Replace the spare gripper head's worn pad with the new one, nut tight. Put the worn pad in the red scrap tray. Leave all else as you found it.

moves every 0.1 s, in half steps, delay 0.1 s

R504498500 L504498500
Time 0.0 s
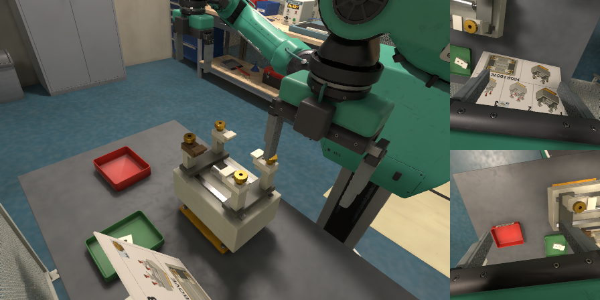C538 R482562428500600500570500429110e514538511 L531558314500600500570500429110e607521264

B500496500
B500486500
B500473500
B500460500
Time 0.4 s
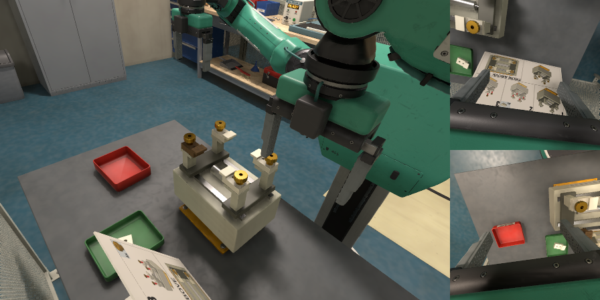C538 R481562430500600500570500429110e512538512 L529558316500600500570500429110e605521266

B500451500
B500444501
B500441501
B500441500
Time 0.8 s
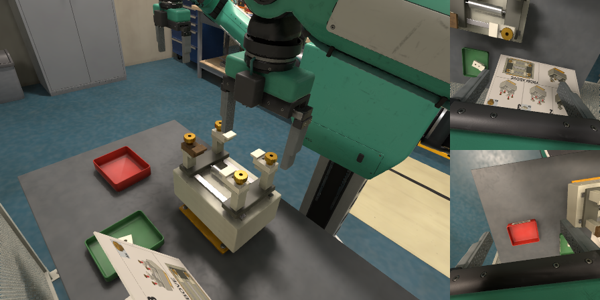C538 R464563447500600500570500429110e498538526 L513558332500600500570500429110e591521280

B500445500
B500451500
B500461500
B500474500
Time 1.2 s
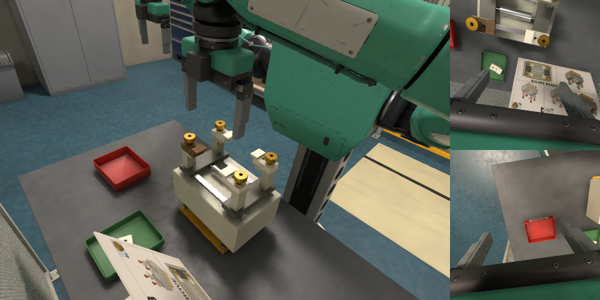C538 R448563463500600500570500429110e481538543 L497558349500600500570500429110e575521297

B500487500
hold
hold
hold
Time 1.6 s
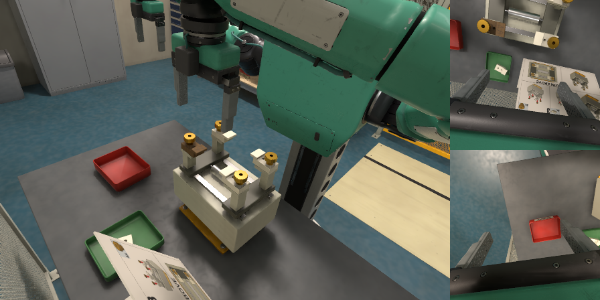C538 R446562466500600500570500429110e476538548 L494558351500600500570500429110e571522301

hold
L497504510500506500497
L499510512500512500491
R506496498 L499516518500522500500
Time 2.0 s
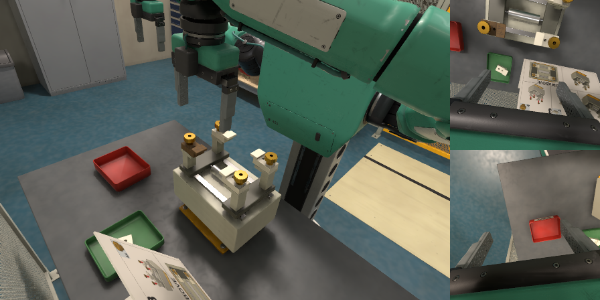C538 R445563466500600500570500429110e476538548 L493559353500600500568500427101e570522302

L496520526500530500493
L492524532500534502500
L490528533500536502492
L492530534500536500500
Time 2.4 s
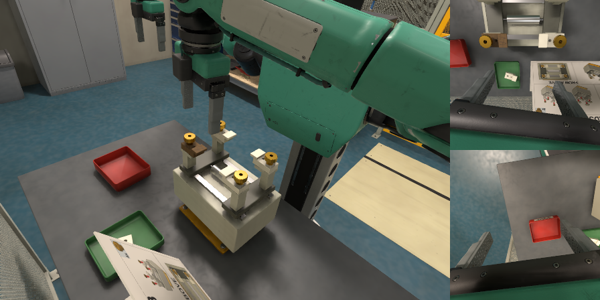C538 R445562466500600500570500429110e476538548 L492564358500600500550500414086e566525303

L494530534500538500493
L494528534500538500500
L492528536500536500493
L492528538500536500500e471516516
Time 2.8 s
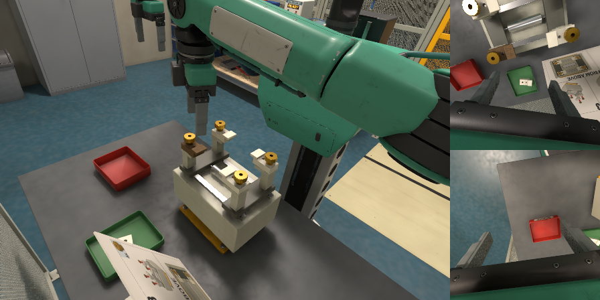C538 R445562466500600500570500429110e476538548 L490570365500600500524500403072e560530305

L494528538500536500492e473516516
L492528536500538500500e471522516
L492528534500538500493e471522516
L492528534502538502500e473520516
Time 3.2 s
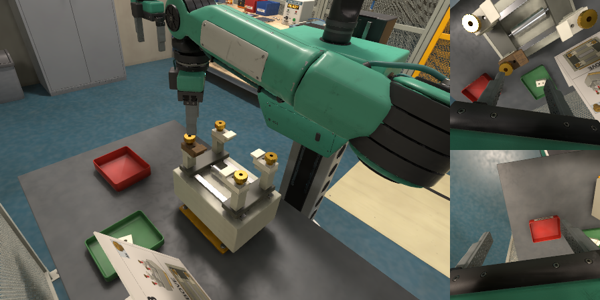C538 R446562466500600500570500429110e476538548 L487577373501600500496500400057e554534308

L492530534502536502494
L494526532500534500500
L494524532500532500497
L495518524500524500500
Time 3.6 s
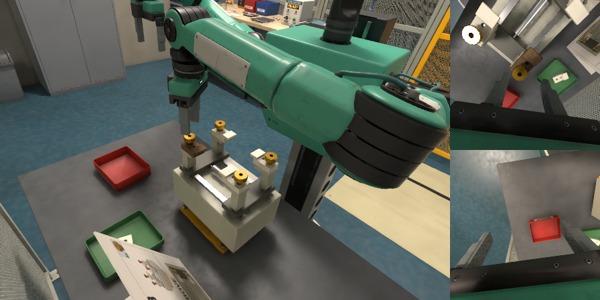C538 R445562466500600500570500429110e476538548 L485583380500600500470500405048e548538312

L497510516500516500500
L502504506500508502500
L504500502
L504498500500500500500
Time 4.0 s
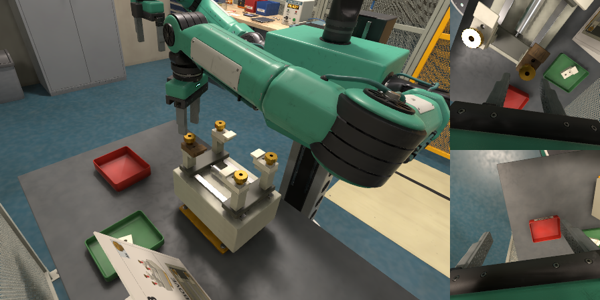C538 R445562466500600500570500429110e476538548 L484586383500600500460500408048e546540314

hold
hold
L502502498
L504508496500500500497
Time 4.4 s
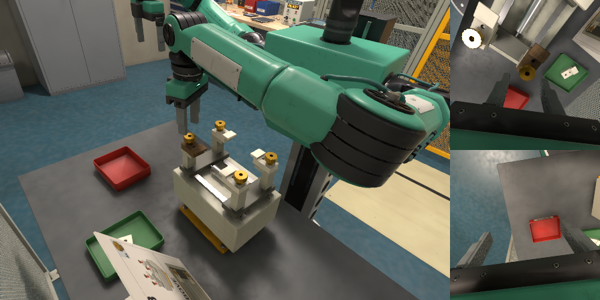C538 R445562466500600500570500429110e476538548 L484586383500600500460500408048e545540314

L504516494
L504520492
L504524494
L506524498500500502497
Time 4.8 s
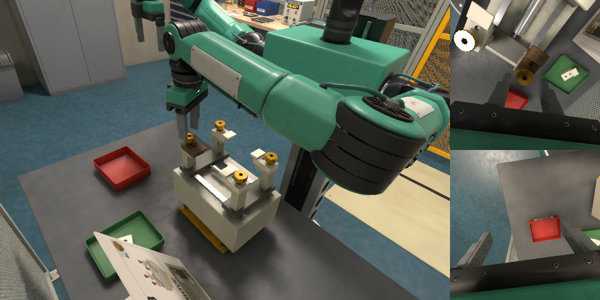C538 R445562466500600500570500429110e476538548 L484590382501600500460500408045e546542313

L504518500
L502512500500500500500
L502506500
hold
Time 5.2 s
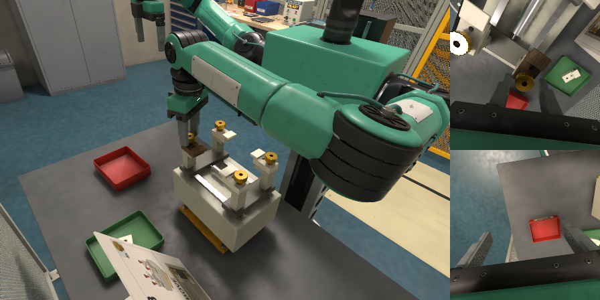C538 R446562466500600500570500429110e476538548 L484594382500600500460500408042e546544312

hold
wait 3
L506496500
hold
hold
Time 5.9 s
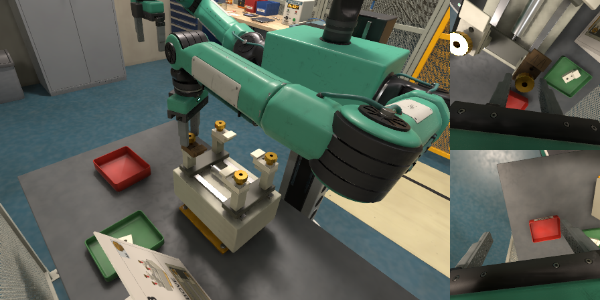C538 R445562466500600500570500429110e476538548 L485593382500600500460500408042e546544312

hold
L502500498500500500494
L502500500500500500460
L502500500500500500464
hold
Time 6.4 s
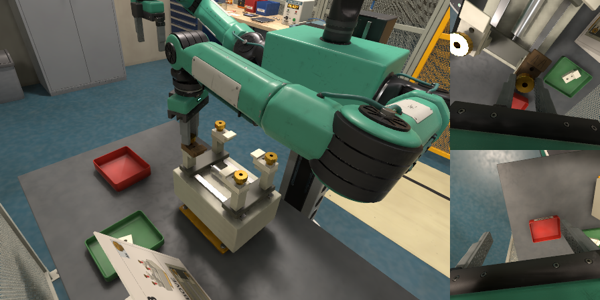C538 R446562466500600500570500429110e476538548 L485593382500600500460500408029e546544312

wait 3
L502500498500492500500
L502500498500482500500
L502500498500472500500
L502500498500464500500
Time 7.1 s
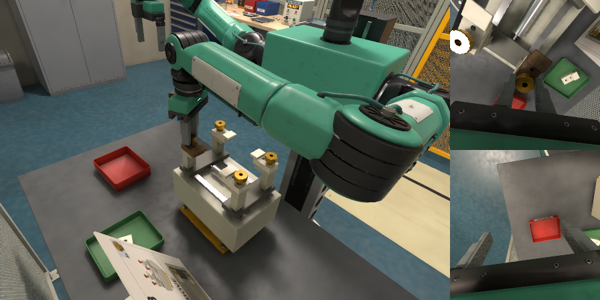C538 R446562466500600500570500429110e476538548 L485593382500600500465500406029e546544312

L500500498500452500500
L500500498500438500500
L500500498500422500500e502482504
L500500498500412500500
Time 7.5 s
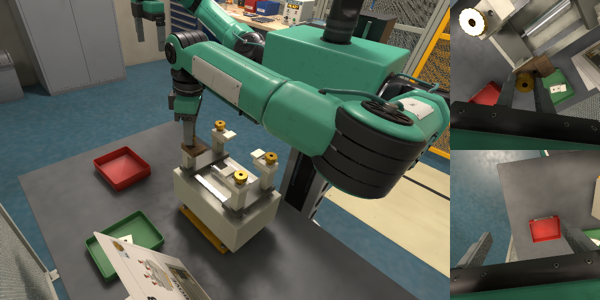C538 R446562466500600500570500429110e476538548 L485593382501600500500500400029e546543312

L500500498498406500500
L500500498498406502500
L500500498498412502500
L500500498498422500500
